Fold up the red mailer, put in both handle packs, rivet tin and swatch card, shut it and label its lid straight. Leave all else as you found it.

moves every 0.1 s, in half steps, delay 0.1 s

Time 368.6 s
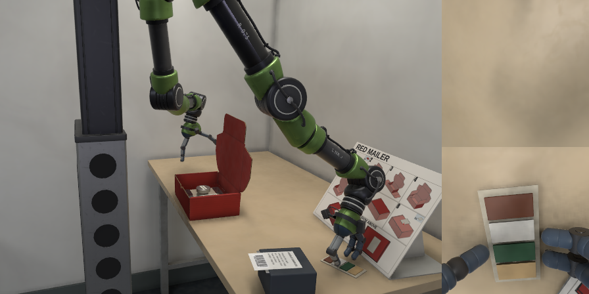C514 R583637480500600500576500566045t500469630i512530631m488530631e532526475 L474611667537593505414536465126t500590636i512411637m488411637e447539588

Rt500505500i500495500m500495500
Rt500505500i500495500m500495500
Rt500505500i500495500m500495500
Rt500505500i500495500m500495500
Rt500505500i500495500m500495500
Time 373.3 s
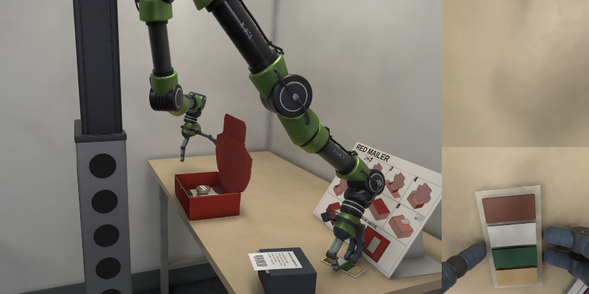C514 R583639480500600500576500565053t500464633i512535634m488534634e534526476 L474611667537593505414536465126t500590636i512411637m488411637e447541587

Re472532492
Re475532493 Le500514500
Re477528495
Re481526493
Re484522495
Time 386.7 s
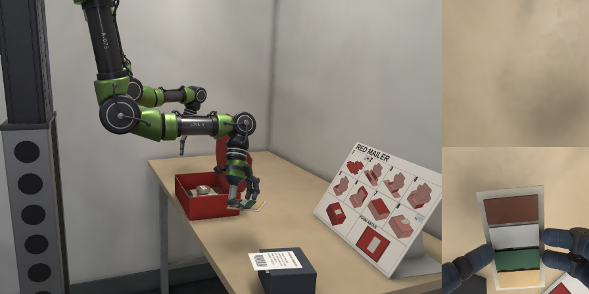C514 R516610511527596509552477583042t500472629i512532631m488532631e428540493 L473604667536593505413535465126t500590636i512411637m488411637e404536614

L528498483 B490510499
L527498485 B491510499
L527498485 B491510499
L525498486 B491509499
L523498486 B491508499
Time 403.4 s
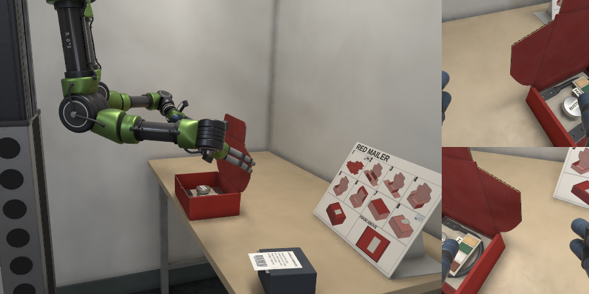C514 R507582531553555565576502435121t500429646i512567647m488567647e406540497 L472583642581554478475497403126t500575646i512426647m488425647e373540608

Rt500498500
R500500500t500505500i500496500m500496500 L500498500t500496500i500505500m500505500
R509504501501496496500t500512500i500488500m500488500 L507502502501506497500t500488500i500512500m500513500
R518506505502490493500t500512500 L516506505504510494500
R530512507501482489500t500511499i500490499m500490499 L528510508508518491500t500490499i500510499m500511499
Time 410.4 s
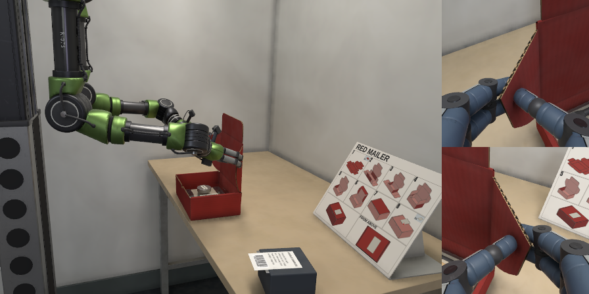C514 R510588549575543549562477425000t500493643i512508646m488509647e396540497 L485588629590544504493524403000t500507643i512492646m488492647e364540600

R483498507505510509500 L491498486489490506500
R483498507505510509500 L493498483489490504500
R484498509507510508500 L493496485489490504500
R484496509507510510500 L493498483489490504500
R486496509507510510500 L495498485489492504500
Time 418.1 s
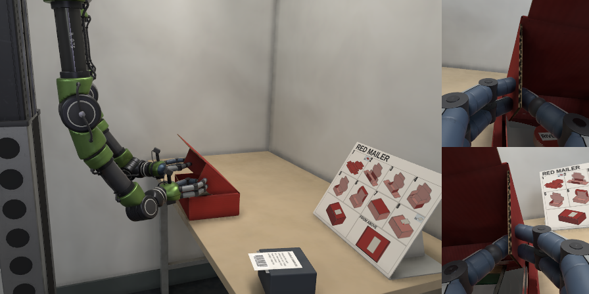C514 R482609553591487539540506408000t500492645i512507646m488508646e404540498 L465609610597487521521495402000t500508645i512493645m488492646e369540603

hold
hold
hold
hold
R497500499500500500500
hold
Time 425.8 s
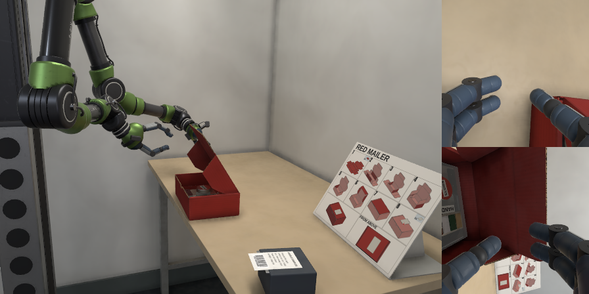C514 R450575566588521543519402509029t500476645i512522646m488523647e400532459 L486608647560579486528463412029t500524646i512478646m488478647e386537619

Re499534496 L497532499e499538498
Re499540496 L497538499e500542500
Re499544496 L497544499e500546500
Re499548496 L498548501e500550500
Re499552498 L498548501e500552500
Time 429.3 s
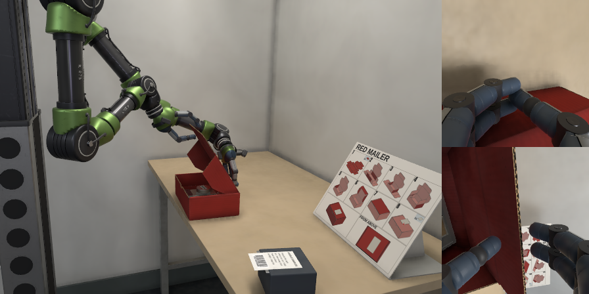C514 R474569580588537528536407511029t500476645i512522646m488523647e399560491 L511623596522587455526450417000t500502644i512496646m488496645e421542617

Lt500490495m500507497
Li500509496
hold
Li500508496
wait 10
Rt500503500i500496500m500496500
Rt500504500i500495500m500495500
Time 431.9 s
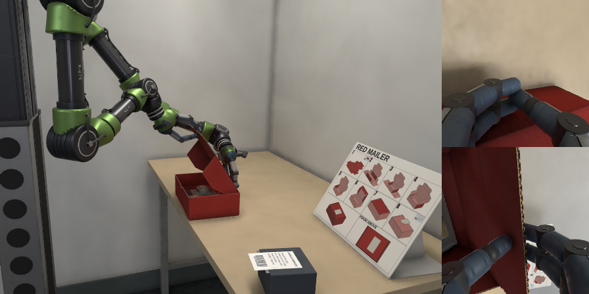C514 R474570580588537528536407511005t500489646i512512646m488510647e399560491 L511623594522586455526450417000t500502644i512497646m488496646e420543616

Rt500506498i500496499m500494498
Rt500515492i500487495m500484494
Rt500523485i500479490m500475488
Rt500525483i500478489m500474486
Rt500524485m500476487
Rt500523486i500480490
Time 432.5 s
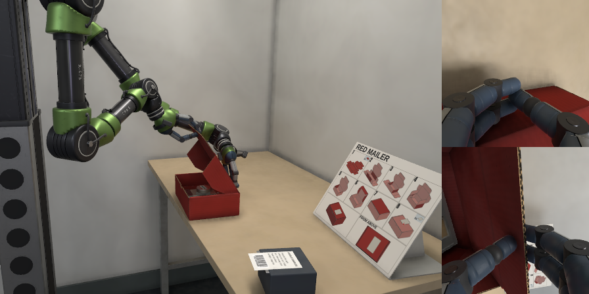C514 R474570580588538528536407512000t500493643i512509645m488508646e399560491 L511623594522586455526450417000t500502644i512497646m488496646e420543616

Rm500476487
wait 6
R497500497503500495500
R495502497503500491500
R495504497504500486500
R492504496507500481500
R492504496508500479500
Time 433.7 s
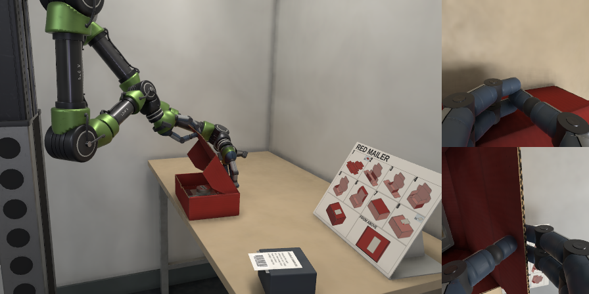C514 R474570580590532529530405510000t500493643i512509646m488508646e399559488 L511623594522586455526450417000t500502644i512497646m488496646e420543616

R491504497509500476500t500522487
R491506497507500477500
R491506499509500474500
R493506498509500474500
R493506498509500474500t500522488i500478489m500474486
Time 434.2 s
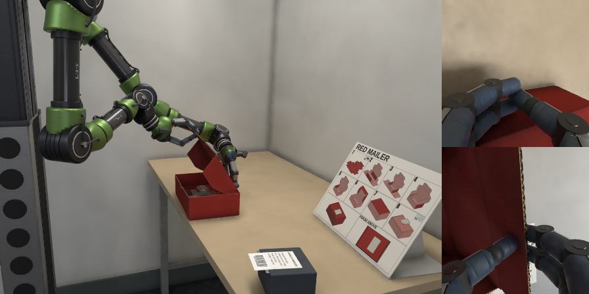C514 R473571580594517530516401505000t500493643i512510646m488509647e398559484 L511623594522586455526450417000t500502644i512497646m488496646e420543616

R492506496509500474500
R491506497509500474500
R491508497509500474500
R491508497509500476500
R491510497507500477500t500521488i500477487m500473484
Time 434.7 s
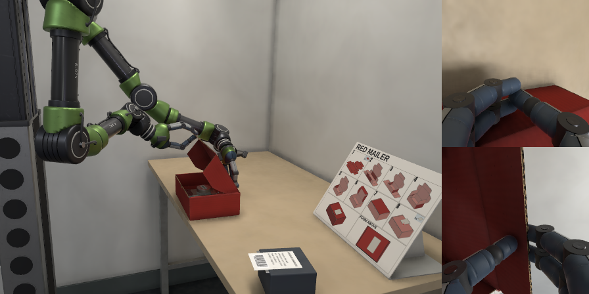C514 R472573579595498530498400499000t500493643i512510647m488509648e398558479 L511623594522586455526450417000t500502644i512497646m488496646e420543616

R491510497507500477500
R491512497506500479500
R491512497506500479500
R491512497507500481500
R489512497505498484500
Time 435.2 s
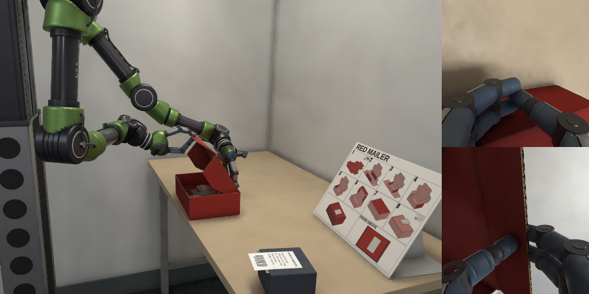C514 R470575579594485529486401496000t500493643i512510647m488509648e398558478 L511623594522586455526450417000t500502644i512497646m488496646e420543616

R489512497505498488500t500520490i500476487m500472484
R491512497503498491500
R491512499
R491512499502500493500
R491512499
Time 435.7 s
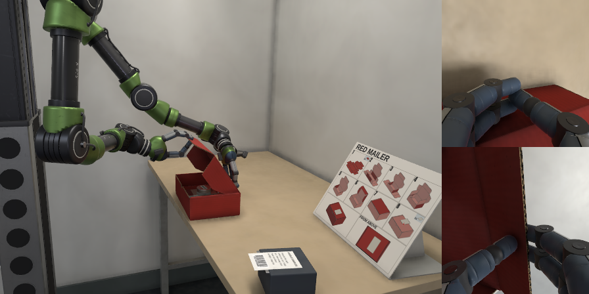C514 R469577578593479530480402493000t500493643i512510647m488509647e399557477 L511623594522586455526450417000t500502644i512497646m488496646e421543616

R491512499
R493514498
R493516498501500497500
R496516499
R496516499501500497500
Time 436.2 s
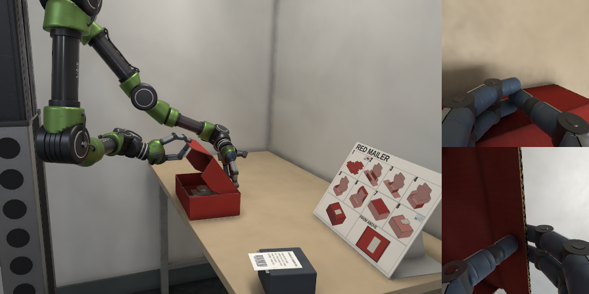C514 R467580578593477530478403493000t500494643i512509646m488508647e399557477 L511623594522586455526450417000t500502644i512497646m488496646e421542616

R497516499
R498518501t500518491i500477487m500473484
R500518500499500498500
R500518500
R500518500
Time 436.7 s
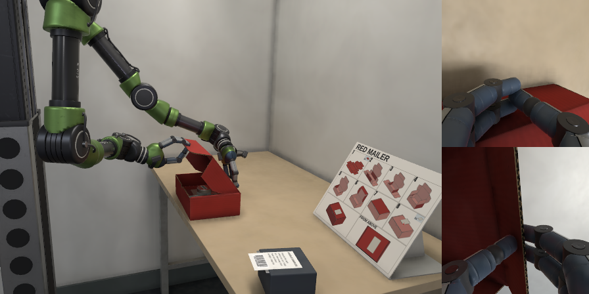C514 R466583578592475530476403492000t500494644i512508645m488508647e399558477 L511623594522586455526450417000t500502644i512497646m488496646e421542616

R500518500
R500518500
R500518500500500500500
R503518501
R503518501
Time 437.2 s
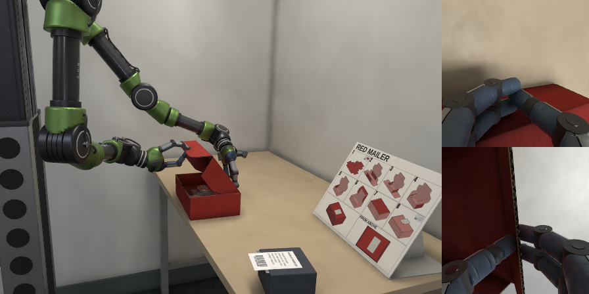C514 R466586578592474530476403492000t500493644i512507645m488507646e400558478 L511623594522586454526450417000t500502644i512497646m488496646e421542616

R503518501
R504516501500500500500
R504516501t500520489i500481489m500475486
R505516503
R505516503500500500500
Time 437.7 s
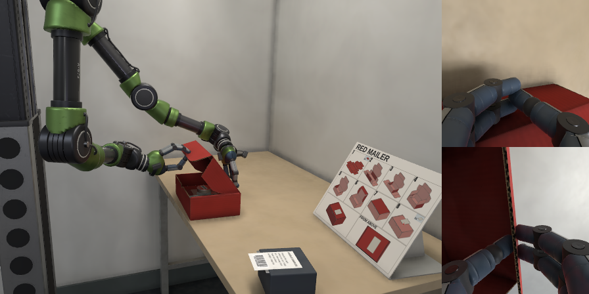C514 R467590578592474530475403492000t500493645i512507644m488506646e400558480 L511623594522586455526450417000t500502644i512497646m488496646e421542616

R505516503501500497500
R507516502
R507516502501500497500
R507516502501500497500
R507516502501500496500t500522488i500482491
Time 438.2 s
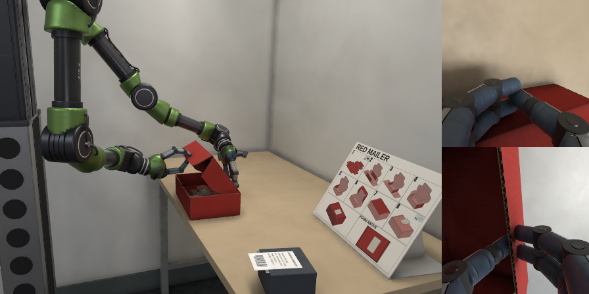C514 R468592578591472529473404491000t500492645i512506644m488506645e400558481 L511623594522586455526450417000t500502644i512497646m488496646e421542616

R507516502501500496500
R509514501501500496500
R509514503501500497500
R509512503501500497500
R507510502t500523486i500483491m500477487
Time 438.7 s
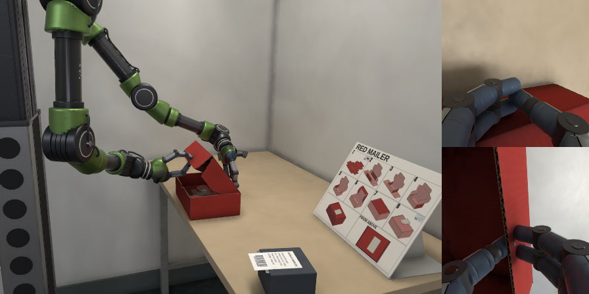C514 R469595579590468529469405490000t500491646i512506644m488506645e400559485 L511623594522586455526450417000t500502644i512497646m488496646e421542616

hold
hold
hold
hold
hold
Rt500524485i500484492
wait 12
Rt500525485i500485493
hold
hold
hold
hold
hold
hold
hold
hold
hold
Rt500526484i500486494m500477488
hold
hold
hold
R493494498500500506500t500520488i500489495m500483491
R484486495497500511500t500507497i500496499m500494498
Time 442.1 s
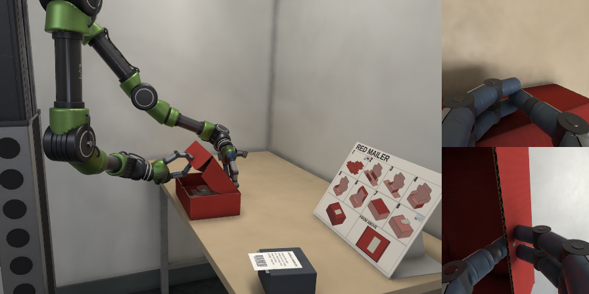C514 R470595579590467529468406490000t500491645i512506644m488506645e400559485 L511623594522586454526450417000t500502644i512497646m488496646e421542616

R470476491495500516500t500499500i500501500m500501500
R458468488494500521500t500498500i500502500m500502500
R449466485493500525500t500497500i500503500m500503500
R446464484492500528500t500496500i500504500m500504500
R457460484491500530500t500488500i500514501m500514500
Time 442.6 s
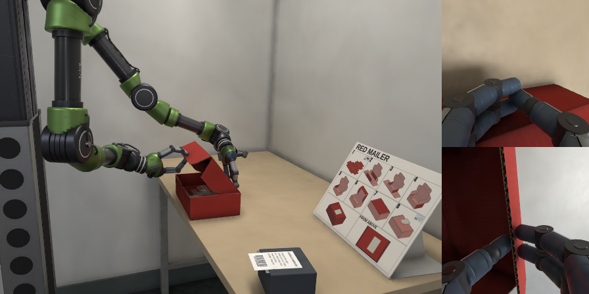C514 R464591577593478529479403493003t500489645i512509644m488509646e400558479 L511623594522586455526450417000t500502644i512497646m488496646e421543616

R471456488490500533500t500482500i500521502m500520501
R483448493488500535500i500517502
R489444497488500535500
R491440499488500535500t500496500
R496442499490500533500
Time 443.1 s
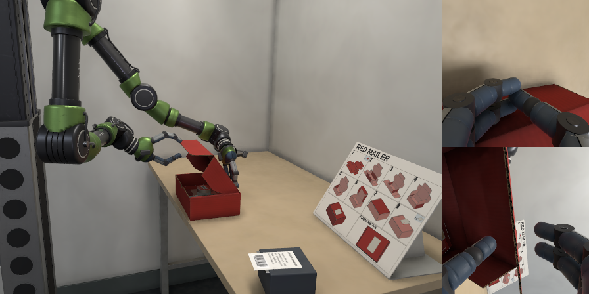C514 R458582575595503530503400500041t500471646i512528647m488528647e401556473 L511623594522586455526450417000t500502644i512497646m488496646e421543616

R504444501490500533500
R514446506490500533500
R526450510490500533500
R534454514490500533500
R533464512491500526500
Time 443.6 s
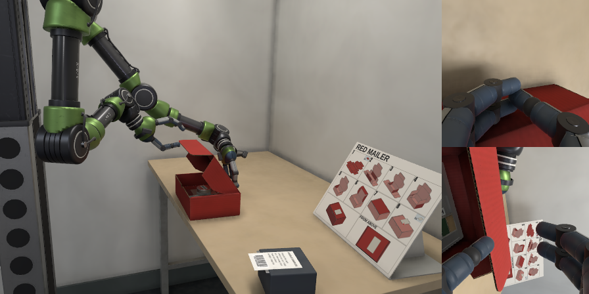C514 R461571576591530529529405509043t500469646i512529647m488530647e398558481 L511623594522586455526450417000t500502644i512497646m488496646e421543616

R528472510494500521500
R516484505
R507490502
hold
hold
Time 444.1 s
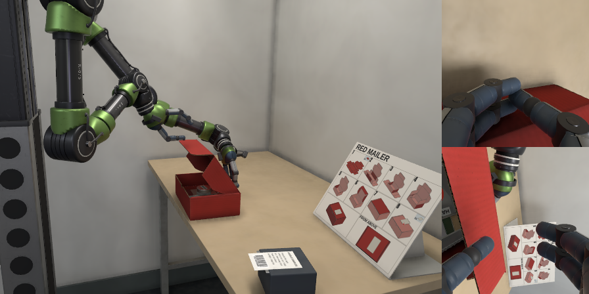C514 R465567578586542528540409512043t500469646i512529647m488530647e399559488 L511623594522586455526450417000t500502644i512497646m488496646e420543616

hold
hold
hold
hold
hold
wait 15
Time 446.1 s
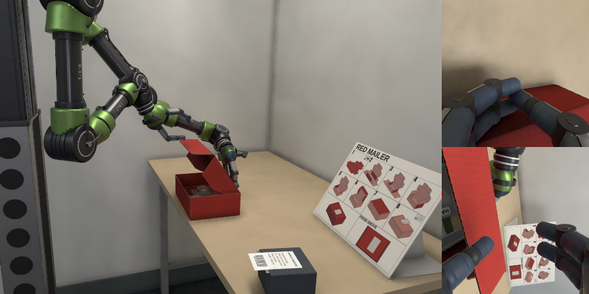C514 R465567578587542528540409512043t500469646i512529647m488530647e399559488 L511623594522586455526450417000t500502644i512497646m488496646e420543616

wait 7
R504502501499500503500
R509508503
R517516507496500508500
R521522508497500509500
R521528506495500512500
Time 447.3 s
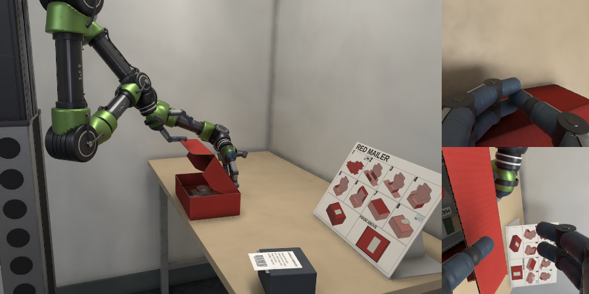C514 R467568578586544527542410513043t500469646i512529647m488530647e399559490 L511623594522586455526450417000t500502644i512497646m488496646e421543616

R516532505495500512500
R509534503494500514500
R504536501493500517500
R500538500493500519500
R500540500494500521500
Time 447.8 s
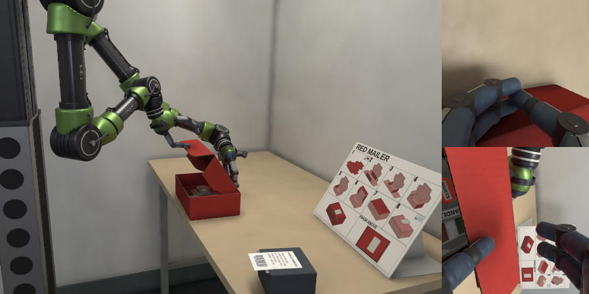C514 R470576579580555525552416517043t500470645i512529647m488530647e401560495 L511623594522586455526450417000t500502644i512497646m488496646e420543616

R503538501494500521500
R504538501492500521500
R504538501492500521500t500498500
R504540501494500521500
R504540499494500521500t500497500
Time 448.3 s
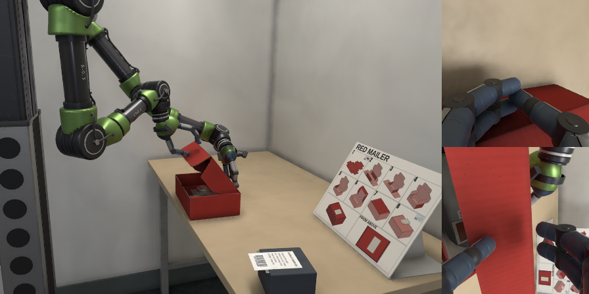C514 R471585580570567522564426521042t500470645i512529647m488530647e403560499 L511623594522586455526450417000t500502644i512497646m488496646e421543616

R504540499495500518500
R502540499494500514500
R500540500495500512500t500498501
R496540499497500509500
R495540497497500509500
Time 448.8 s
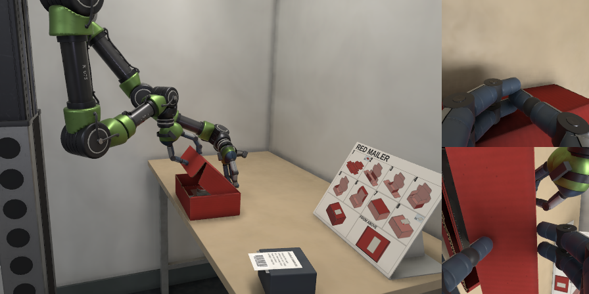C514 R471592580563575520572434523045t500468645i512530647m488530647e404560501 L511623594522586455526450417000t500502644i512497646m488496646e420543616

R493540498498500507500
R492538496498500507500
R495534497t500501500
R497526497
R497516499
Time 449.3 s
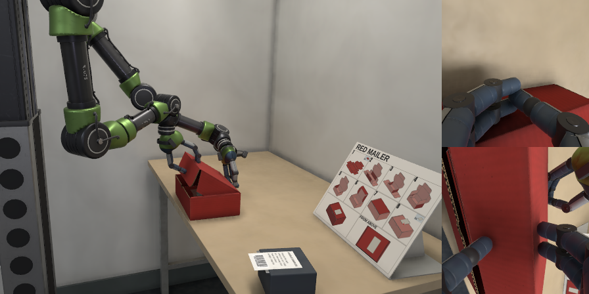C514 R470600579559579519575438524046t500467646i512530647m488530647e404560501 L511623594522586455526450417000t500502644i512497646m488496646e421543616

R499508498500500500500t500502500
hold
Rt500503500
R500500500m500499500
hold
Rt500503500
Rt500504499m500498499
hold
Ri500498499
hold
Rt500504500
hold
Rt500506499i500496500m500496500
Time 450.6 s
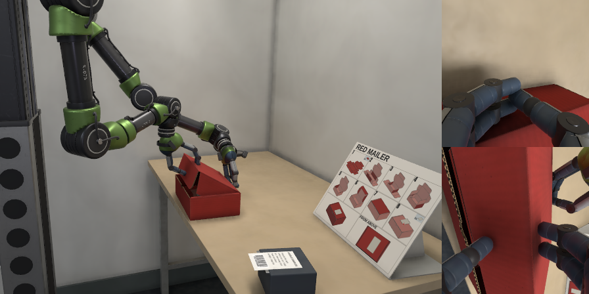C514 R469602579558579518575439524045t500468646i512530646m488530646e404560501 L511623594522586455526450417000t500502644i512497646m488496646e421543616

hold
hold
hold
hold
Rt500504499m500497499
Rt500502500i500498500m500498500
Rm500499500
Rt500501500
Ri500499500
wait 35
R500504500
R500508500
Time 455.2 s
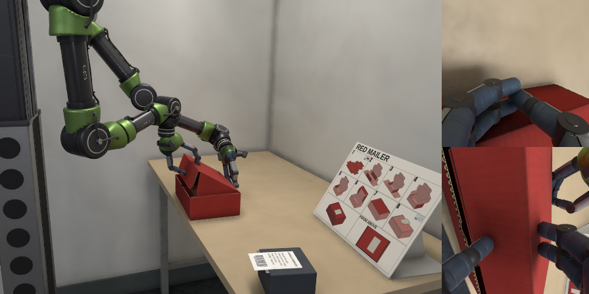C514 R469602579558579518575439524044t500469645i512530647m488530647e404560501 L511623594522586455526450417000t500502644i512497646m488496646e421543616

R499514498
R499516498t500502500i500498500m500498500
R497516499501500497500m500498499
R497516499501500496500t500504499m500497499
R496516499502500493500
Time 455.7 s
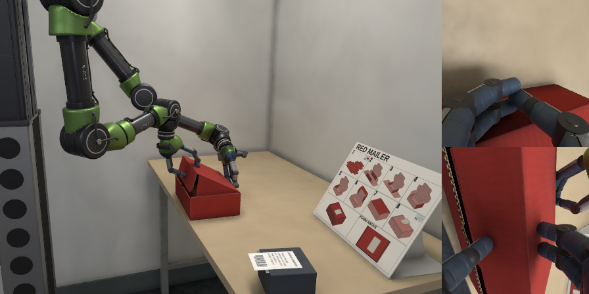C514 R469604579559579519575438524044t500468645i512530647m488529646e404560500 L511623594522586455526450417000t500502644i512497646m488496646e421543616

R496516499m500498500
R496516499t500505499i500497499
R497516499i500496499m500497500
R497516499
R497516499t500505500
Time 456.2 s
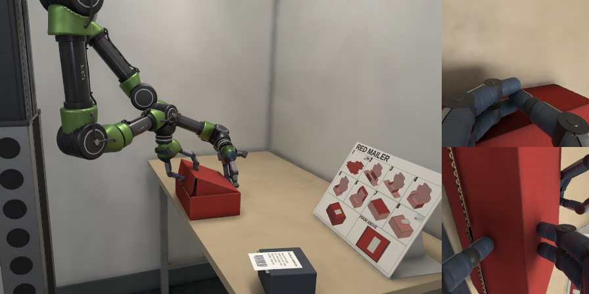C514 R468607579561577519573436523043t500469645i512529646m488529646e403560499 L511623594522586455526450417000t500502644i512497646m488496646e421543616

R497514499
R497510499t500504500i500498500
Rt500503500i500499500m500499500
Rt500502500i500500501
Rm500501500
